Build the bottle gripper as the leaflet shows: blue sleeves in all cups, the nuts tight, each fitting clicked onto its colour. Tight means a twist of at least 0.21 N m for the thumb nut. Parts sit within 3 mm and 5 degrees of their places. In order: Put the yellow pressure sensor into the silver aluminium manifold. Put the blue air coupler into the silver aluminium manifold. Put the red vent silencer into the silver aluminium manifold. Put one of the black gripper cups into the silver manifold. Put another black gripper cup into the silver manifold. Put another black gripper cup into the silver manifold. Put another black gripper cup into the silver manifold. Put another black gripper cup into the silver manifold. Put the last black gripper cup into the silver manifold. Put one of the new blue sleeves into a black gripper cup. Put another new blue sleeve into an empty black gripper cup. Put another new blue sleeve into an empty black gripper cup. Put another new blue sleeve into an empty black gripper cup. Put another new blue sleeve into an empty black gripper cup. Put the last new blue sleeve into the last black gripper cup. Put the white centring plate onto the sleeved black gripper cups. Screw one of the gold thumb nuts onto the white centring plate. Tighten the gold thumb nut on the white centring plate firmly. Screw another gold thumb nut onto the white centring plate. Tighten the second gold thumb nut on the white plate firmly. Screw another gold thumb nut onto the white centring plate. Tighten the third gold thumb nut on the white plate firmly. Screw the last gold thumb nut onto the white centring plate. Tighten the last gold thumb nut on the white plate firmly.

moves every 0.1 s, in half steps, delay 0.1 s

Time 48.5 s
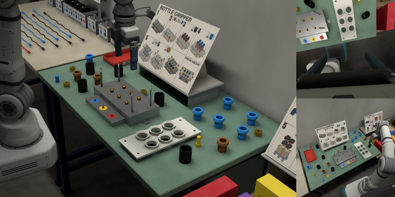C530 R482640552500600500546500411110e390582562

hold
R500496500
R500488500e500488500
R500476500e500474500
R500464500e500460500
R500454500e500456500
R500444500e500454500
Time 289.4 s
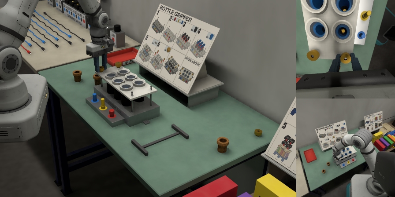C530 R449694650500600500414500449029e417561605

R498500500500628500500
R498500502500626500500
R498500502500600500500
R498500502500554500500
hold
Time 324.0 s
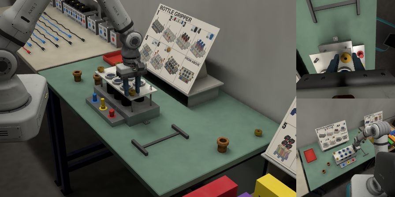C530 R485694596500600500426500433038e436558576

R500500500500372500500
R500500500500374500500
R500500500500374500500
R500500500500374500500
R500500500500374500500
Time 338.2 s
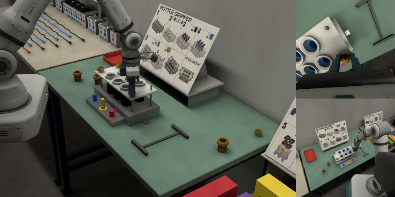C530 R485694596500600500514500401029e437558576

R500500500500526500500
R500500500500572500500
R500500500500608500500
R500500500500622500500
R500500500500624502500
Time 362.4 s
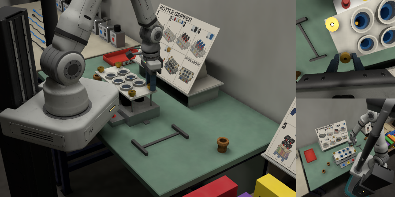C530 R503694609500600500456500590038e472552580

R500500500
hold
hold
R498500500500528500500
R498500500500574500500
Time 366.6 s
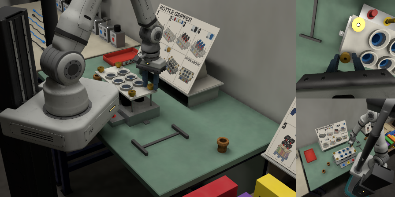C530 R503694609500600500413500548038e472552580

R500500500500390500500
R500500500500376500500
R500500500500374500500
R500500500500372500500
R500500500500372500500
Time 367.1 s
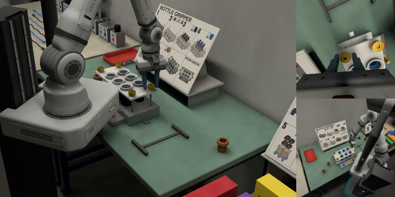C530 R503694609500600500414500449038e472552580

R500500500500374500500
R500500500500374500500
R500500500500374500500
R500500500500374500500
R500498500498374500500
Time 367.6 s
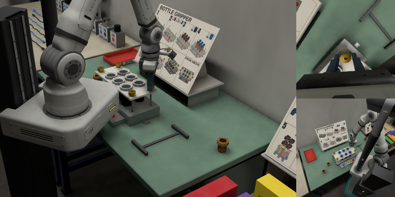C530 R503694609500600500507500400038e472552580

R500498500498374500500
R500500500500374500500
R500500500500374500500
R500500500500374500500
R500500500500374500500
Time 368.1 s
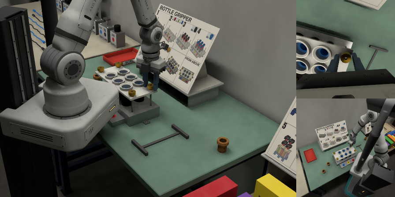C530 R503694609500600500592500461038e472552580

R500500500500374500500
R500500500500374500500
R500500500500372500500
R500500500500374500500
R500498500500374500500
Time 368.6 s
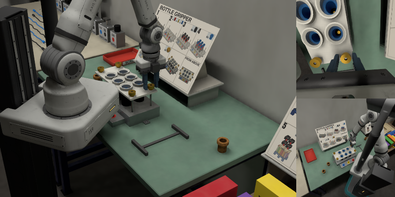C530 R503694609500600500576500565038e472552580

R500498500500374500500
R500500500500374500500
R500500500500374500500
R500500500500374500500
R500500500502400500463
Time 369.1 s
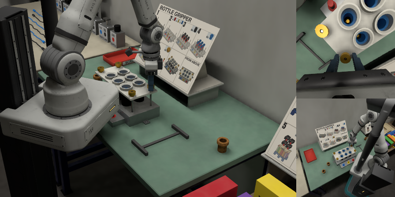C530 R503694609500600499476500597038e472552580

R500500500502446500500
hold
hold
hold
hold
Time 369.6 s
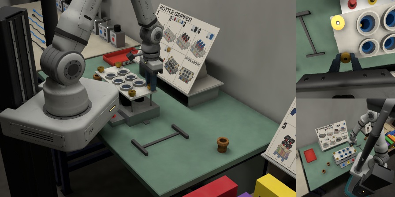C530 R504694609500600500453500588029e472552580

R500500500500528500500
R500500500500574500500
R500500500500610500500
R500500500500624500500
R500500500500626500500
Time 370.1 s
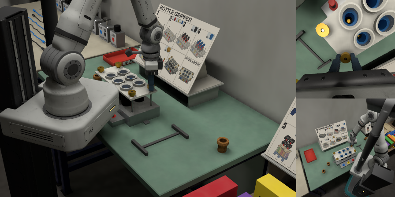C530 R503694609500600500517500599029e472552580

R500500500500626500500
R500500500500626500500
R500500500500628500500
R500500500500628500500
R498500500500626500500
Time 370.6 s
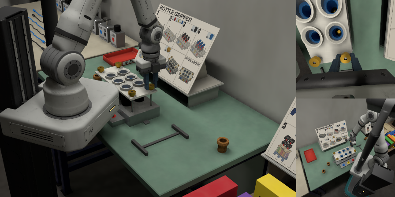C530 R504694609500600500596500529029e472552580

R498500500500626500500
R498500500500626500500
R498500500500626500500
R498500500500626500500
R498500500500626500500
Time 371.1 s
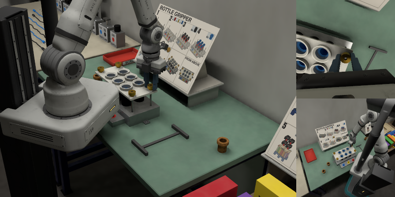C530 R504694609500600500569500428029e472552581

R498500500500628500500
R498500500502628500500
R498500500502626500500
R498500500500626500500
R498500500500626500500
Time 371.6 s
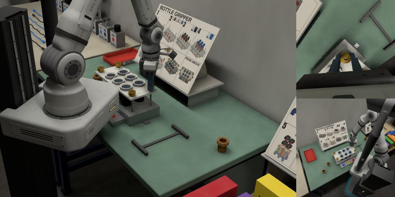C530 R504694609500600500466500406029e472552580

R498500500500626500500
R498500500500626500500
R498500500500628500500
R498500500500628500500
R498500502500626500500
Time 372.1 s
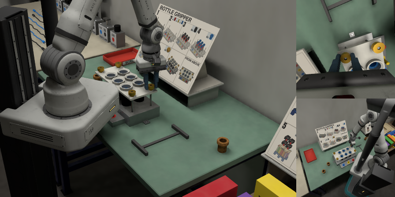C530 R504694609500600500401500489029e473552580

R498500502500626500500
R498500502500600500500
R498500502500554500500
hold
hold
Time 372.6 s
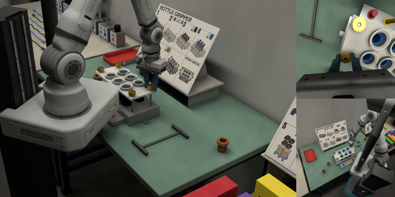C530 R504694609500600500416500554029e473552581

hold
R498500502500498500514
R498500502500498500509
hold
hold
R502500498500474500500
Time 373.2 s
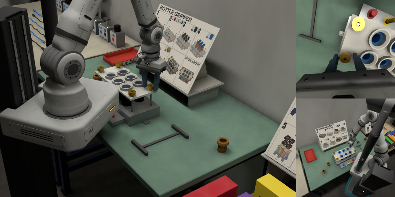C530 R503694609500600500415500553038e472553581

R500500498500428500500
R500498500500390500500
R500498500500374500500
R500500500500374500500
R500500500500374500500
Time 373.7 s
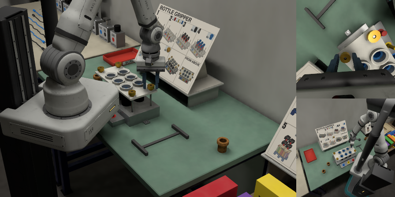C530 R503694609500600500402500480038e472552581

R500500500500374500500
R500500500500374500500
R500500500500374500500
R500500500500374500500
R500500500500374500500
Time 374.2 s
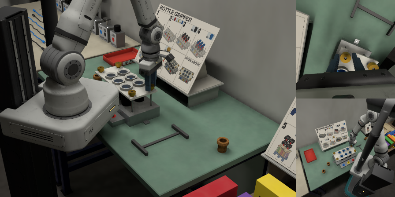C530 R503694609500600500474500404038e472552581

R500500500500374500500
R500500500500372500500
R500500500500372500500
R500498500498374500500
R500498500498374500500
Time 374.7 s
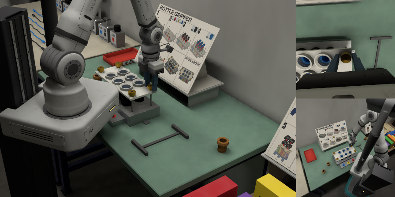C530 R503695609500600500575500434038e472552581

R500500500500374500500
R500500498500374500500
R500500498500374500500
R500500500500374500500
R500500500500374500500
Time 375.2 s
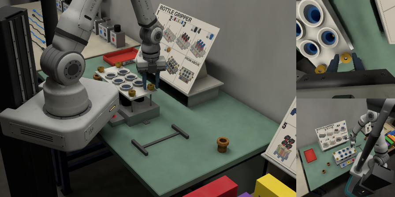C530 R503694609500600500593500537038e472552580

R500500500500374500500
R500500500500374500500
R500500500500374500500
R500498500500374500500
R500498500500374500500
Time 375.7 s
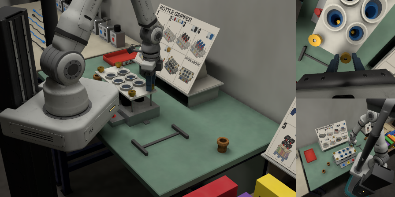C530 R503695609500600500509500600038e472552581

R500500500500400500463
R500500500500446500500
hold
hold
hold
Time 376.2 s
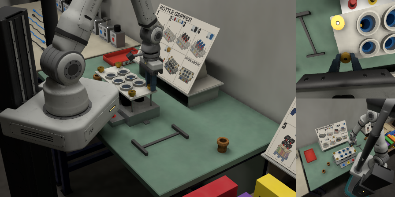C530 R503694609500600499453500588029e472552581

hold
R500500502502526500500
R500500502502574500500
R500500502502612500500
R500500500500624500500
R500500500500626500500
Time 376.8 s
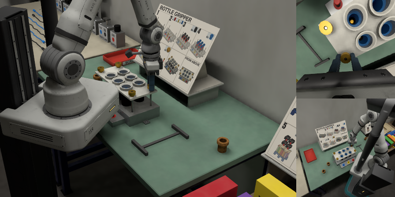C530 R503694609500600500506500600029e473553581

R500500500500626500500
R500500500500626500500
R500500500500626500500
R500500500500626500500
R500500500500626500500
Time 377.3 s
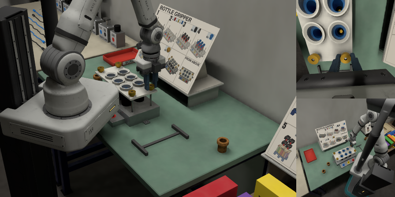C530 R504695609500600500592500540029e473553581

R500500500500628500500
R498500500500628500500
R498500500500626500500
R498500500500626500500
R498500500500626500500
